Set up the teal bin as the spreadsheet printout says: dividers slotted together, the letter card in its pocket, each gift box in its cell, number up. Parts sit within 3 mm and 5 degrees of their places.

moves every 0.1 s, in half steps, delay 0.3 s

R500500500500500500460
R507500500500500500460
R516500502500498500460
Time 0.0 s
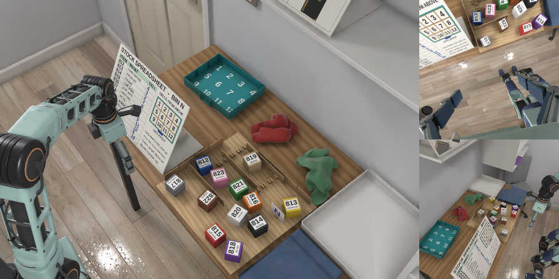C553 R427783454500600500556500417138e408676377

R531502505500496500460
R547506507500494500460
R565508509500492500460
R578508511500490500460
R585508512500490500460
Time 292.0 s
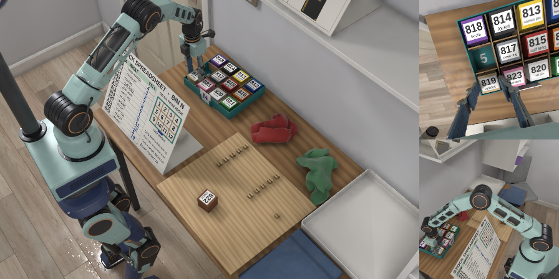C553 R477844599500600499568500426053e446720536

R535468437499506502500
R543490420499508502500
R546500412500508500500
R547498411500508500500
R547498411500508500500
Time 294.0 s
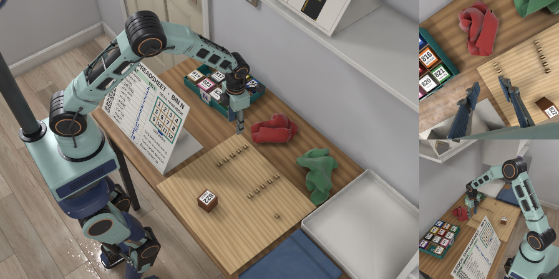C553 R514831514500600500534500406053e455700488

R471496430500536500500
R468500431499534502500
R469502433499536502500
R471502435500534500500
R470502432500536500500
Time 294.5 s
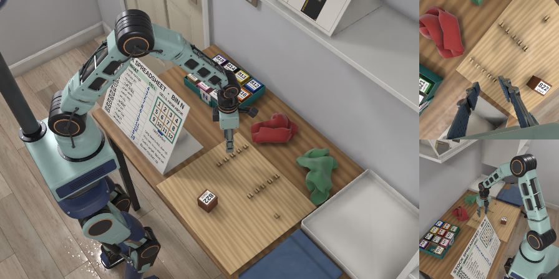C553 R506830496500600500502500400053e449694482

R469502433499536502500
R472500433499534502500
R470500432500534500500
R471500430500534500500
R473502431500536500500
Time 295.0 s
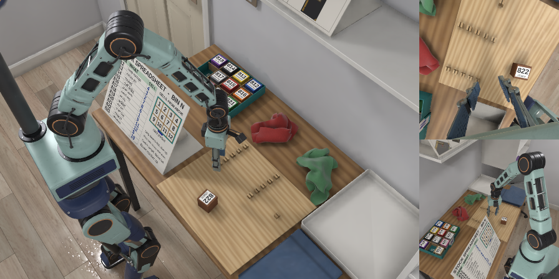C553 R498831477499600500468500405053e445691476

R474502437499532502500
R476504444499528502500
R483520458497520500500
R491536474498512499500
R497538490
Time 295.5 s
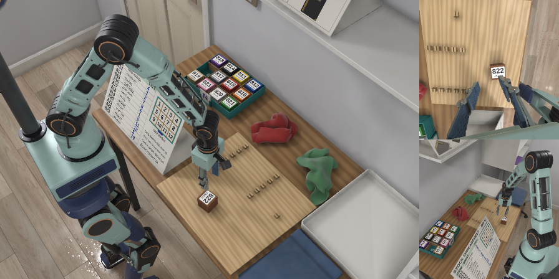C553 R491831459499600500440500420053e442689470

R500526497
R500514500
R500504500
hold
hold
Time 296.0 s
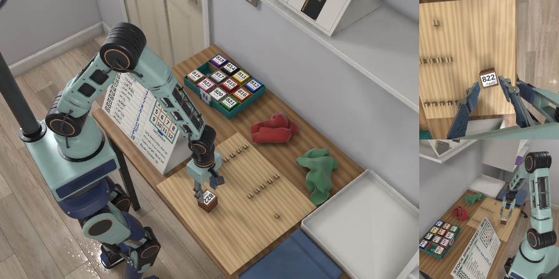C553 R489839455500600500434500425053e447693468

hold
R500508500500500500513
R500516500
R500520500
R499520502
R499518502
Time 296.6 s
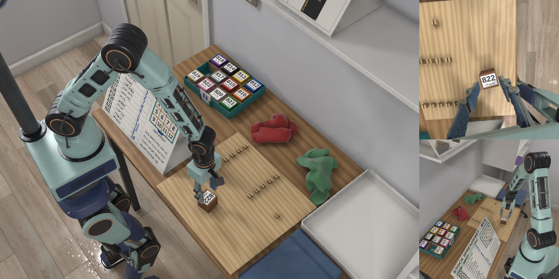C553 R489840455500600500434500425056e448694468

R500516500
R501512498
R500510500
hold
R500502500
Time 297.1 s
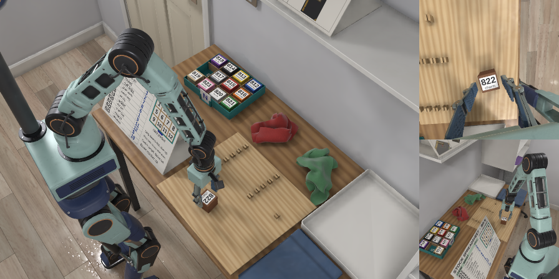C553 R489845455500600500434500425066e451697467

hold
hold
R500500500500500500478
hold
hold
hold
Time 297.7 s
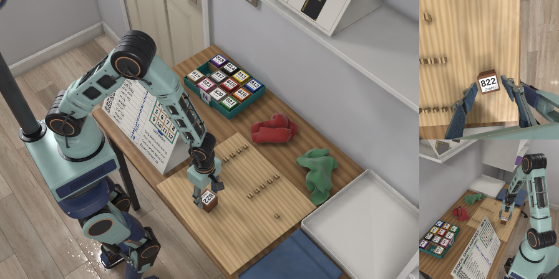C553 R489846455500600500434500425065e452698467

hold
hold
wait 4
R500492500
R502482501
R502470501
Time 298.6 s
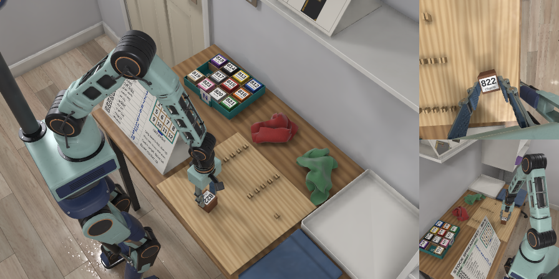C553 R489846455500600500434500425048e452698467

R502460501
R502450501
R500444500
R502442504
R505442511500496503500
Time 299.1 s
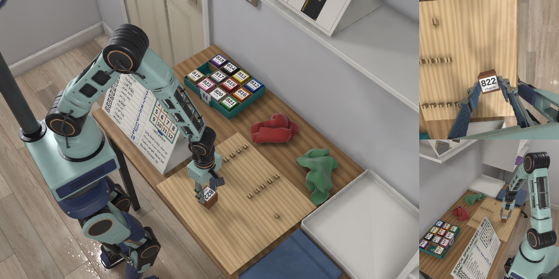C553 R489837455500600500434500425048e445692469

R515450528500486503500
R527464544500478500500
R536482556500472500500e503500512
R539494562500470500500
R539502565500468500500
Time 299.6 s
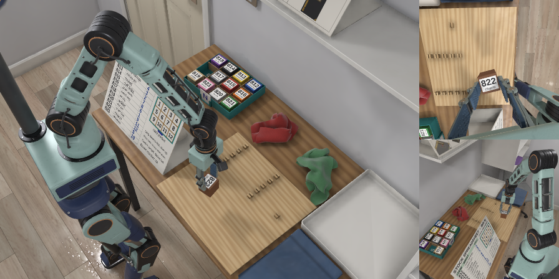C553 R492823461499600500441500419048e437686473

R539504565500468500500
R538502567501468498500
R535500567501468498500
R538500564501468498500
R539500562500468500500
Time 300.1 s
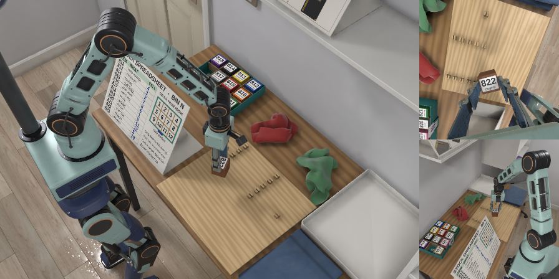C553 R503823478499600499468499405048e443689478

R542502562500468500500
R541502564501468498500
R541500566501468498500
R539498565501468498500
R539500565500470500500
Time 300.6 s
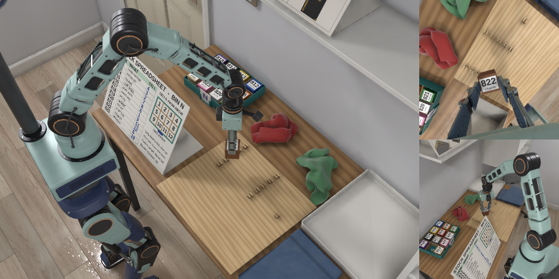C553 R513823495499600499498499400048e449695483

R537500566500470500500
R526502573501472498500
R513500581501474498500
R492500580501480498500
R477500580501484498500
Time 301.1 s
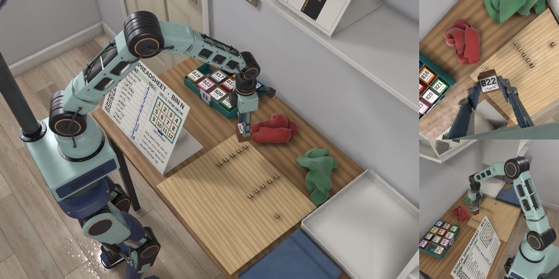C553 R523823514499600499527499404048e456702490

R471500578500488500500e496504529
R471500582500490500500
R471502582502490501500
R470502579502490501500
R470502579500490500500
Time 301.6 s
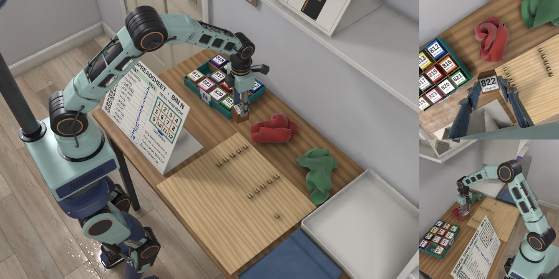C553 R518823536500600499541499409048e456704499

R469502584500490500500
R469500581501490498500
R466498579503490500500
R467496580502490501500
R470498579500490500500
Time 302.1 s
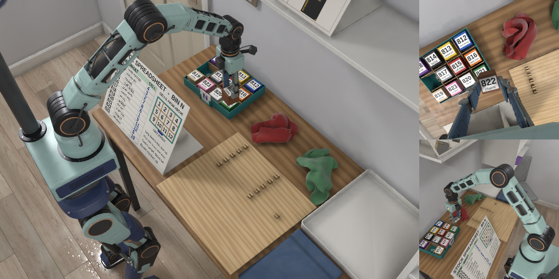C553 R510824558500600499550499413048e454706510

R470502579500490500500
R468502583501490498500
R468504583501490498500
R469504581501490498500
R470504579502490501500
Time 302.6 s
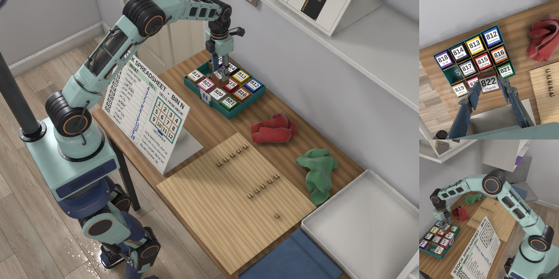C553 R501823581500600500558500418048e451711522

R469502581502490501500
R471504575500490500500
R472508566501490498500
R481522548
R489536529501496498500
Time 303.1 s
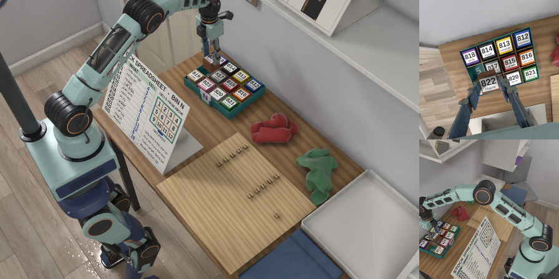C553 R492824602500600499565500424048e448721535

R496544512
R499540504
R500528500502500501500
R500520500
hold
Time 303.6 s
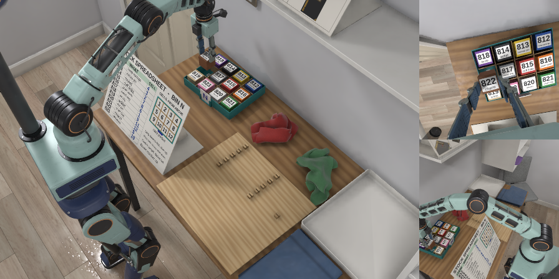C553 R489833610501600500568499427048e447729540

hold
hold
hold
R500500500
hold
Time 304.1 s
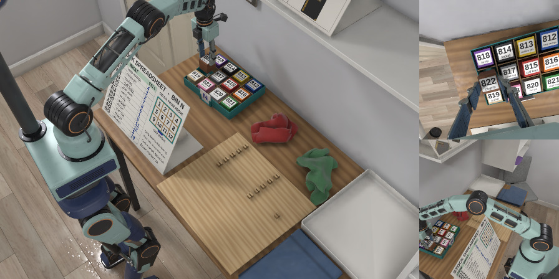C553 R489836610500600500568500427048e448730541

hold
R500502500
R500506500
R500510500
R500512500
R500512500
R500512500
R500510500
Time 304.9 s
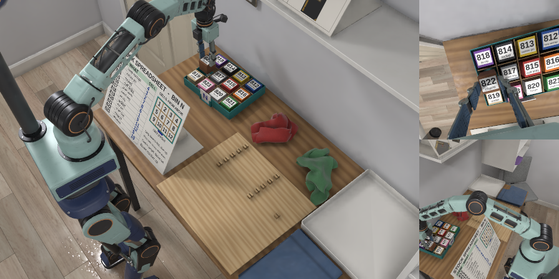C553 R489838610500600500568500427048e448731541

R500510500
R500510500
R500512500
R500510500
R500510500
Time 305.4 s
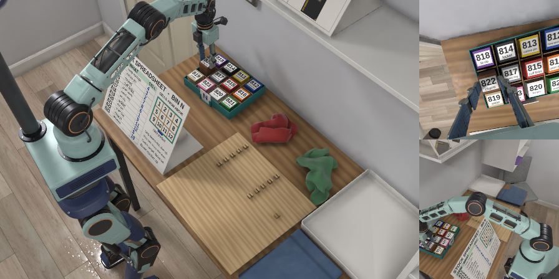C553 R489841610500600500568500427048e449733542

R500510500
R500510500
R501510498
R501510498
R501512498
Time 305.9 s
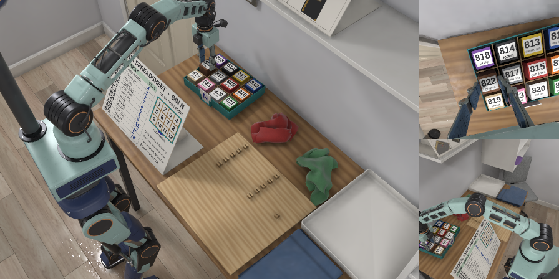C553 R489844610500600500568500427048e449735542

R500512500
R500510500
R500508500e506510499
R499510502
R499510502
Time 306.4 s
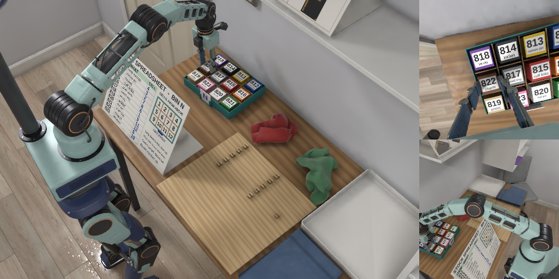C553 R489847609500600500568500427048e449736543

R500500500
hold
hold
hold
hold
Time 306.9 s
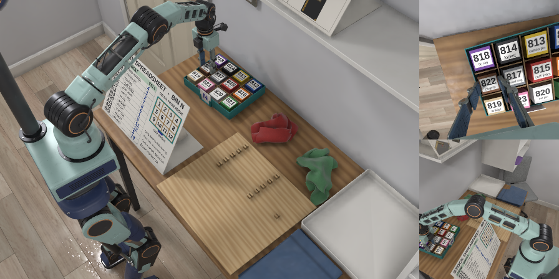C553 R489848610500600500568500427048e450737542

hold
hold
R497500500
hold
R498500499
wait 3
R500500500498500499514
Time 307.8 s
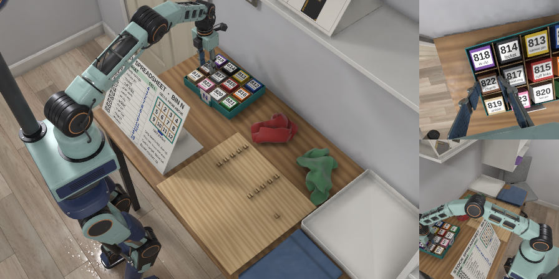C553 R489848609500600500568500427048e450737542

R500500500498500499505
hold
hold
hold
hold
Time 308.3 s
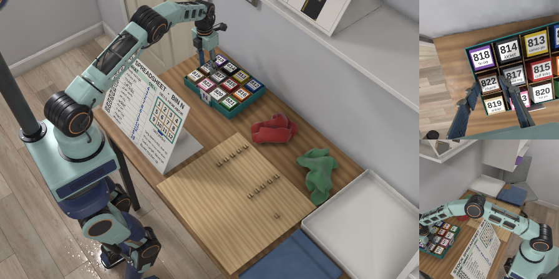C553 R489848609500600500568499427053e449737542

R500490500
R500476500
R498460499
R498448499
R498442499
R498444499
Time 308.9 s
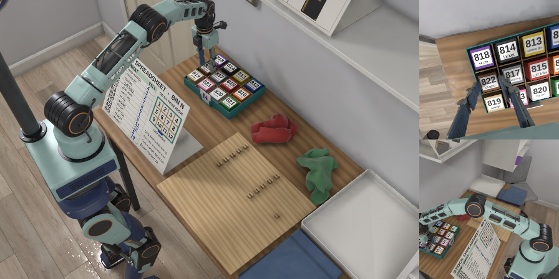C553 R489843609501600500568499427053e449734542

R500456500
R502474501
R502490501
R500498500
R500500500
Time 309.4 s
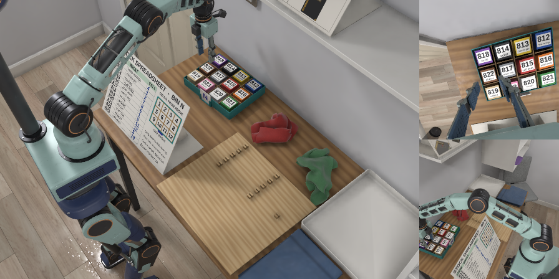C553 R489830609501600500568499427053e447727539

hold
R501500498500500500540
R504498491500500500540
R511496481500498500540
R519494467500496500540
R527492453500494500540
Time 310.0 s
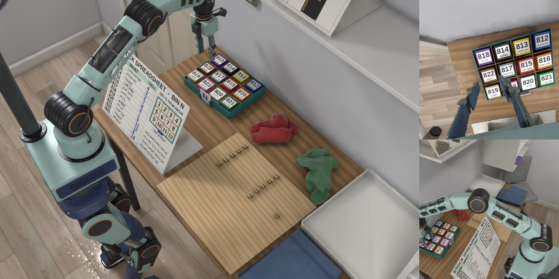C553 R489830609500600500568499427057e447727539

R534486436500492500540
R536484422499492502536
R541482416499492502500
R547482411500490500500
R547484411500490500500
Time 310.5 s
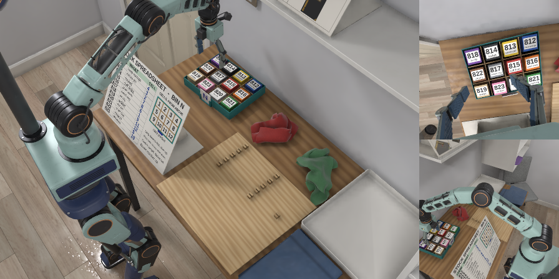C553 R496827596501600500572499430123e451719529

R545486414499490502500
R546484415499490502500
R547482413499492502500
R546484412498492499500
R545484417498490499500e516490447
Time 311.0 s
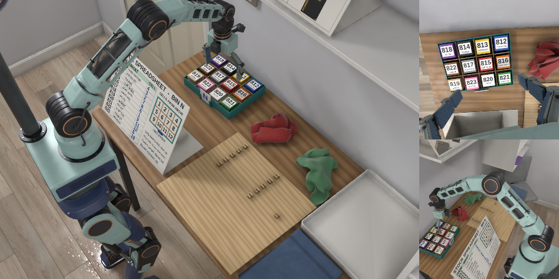C553 R508823572500600500578500437138e455712514

R542486417499490502500
R540486420499492502500
R533488433498494499500
R528490447498494499500
R520494462500496500500
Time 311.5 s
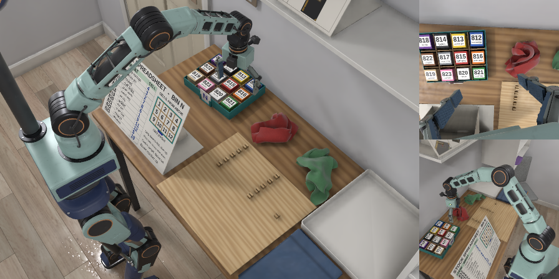C553 R521818549499600500583500445138e459709500

R513498475500498500500
hold
R502500497
hold
R500500500
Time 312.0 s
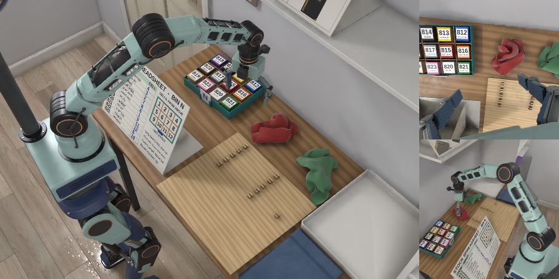C553 R526816538500600500585500448138e460708495

hold
hold
hold
hold
hold
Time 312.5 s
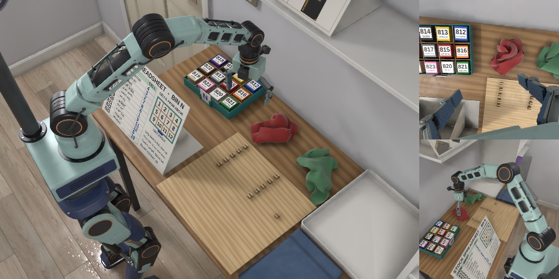C553 R527816538500600499585500448138e460708495

hold
hold
hold
hold
hold
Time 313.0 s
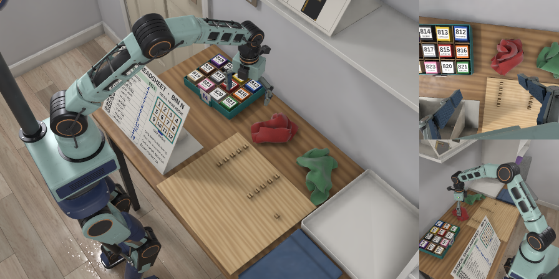C553 R527816538500600499585500448138e460708495

done
